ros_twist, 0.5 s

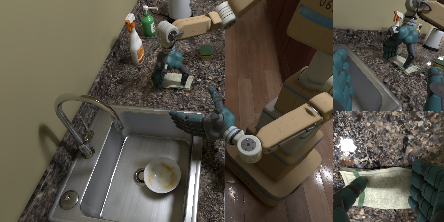R 527 -433 901, 0 0 -100, 67 -74 0, 92, tips 0 -60 180, 43 58 183, 14 58 183, -14 58 183, -43 58 183. L 595 -168 989, 0 -99 -11, -97 -2 23, 156, tips 0 97 180, 43 -93 183, 14 -93 183, -14 -93 183, -43 -93 183. Camera 974 258 1650, -32 -56 -77, -81 58 -8

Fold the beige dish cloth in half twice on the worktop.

right_twist: {linear: {x: -0.004, y: 0.005, z: -0.001}, angular: {x: 0.00, y: 0.00, z: 0.00}}
right_gripper: {position: 0.117}
right_thumb: {thumb_x: 0.000, thumb_y: -0.021, thumb_z: -0.001}
right_index: {index_x: 0.000, index_y: 0.011, index_z: 0.000}
right_middle: {middle_x: 0.000, middle_y: 0.019, middle_z: 0.000}
right_ring: {ring_x: 0.000, ring_y: 0.019, ring_z: 0.000}
right_little: {little_x: 0.000, little_y: 0.019, little_z: 0.000}
left_twist: {linear: {x: 0.000, y: 0.000, z: 0.000}, angular: {x: 0.00, y: 0.00, z: 0.00}}
left_gripper: {position: 0.156}
left_thumb: {thumb_x: 0.000, thumb_y: 0.000, thumb_z: 0.000}
left_index: {index_x: 0.000, index_y: 0.000, index_z: 0.000}
left_middle: {middle_x: 0.000, middle_y: 0.000, middle_z: 0.000}
left_ring: {ring_x: 0.000, ring_y: 0.000, ring_z: 0.000}
left_little: {little_x: 0.000, little_y: 0.000, little_z: 0.000}
